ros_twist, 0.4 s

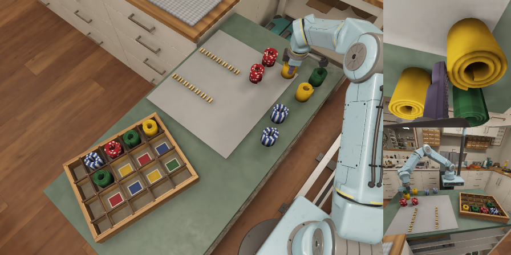R 454 -480 66, 0 0 -100, 48 -88 0, 65. Base. Camera 259 210 910, 34 -29 -89, -75 -66 -7

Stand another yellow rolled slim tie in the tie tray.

twist: {linear: {x: 0.002, y: -0.002, z: -0.003}, angular: {x: 0.00, y: 0.00, z: 0.00}}
gripper: {position: 0.065}
cmd_vel: {linear: {x: 0.000, y: 0.000}, angular: {z: 0.000}}
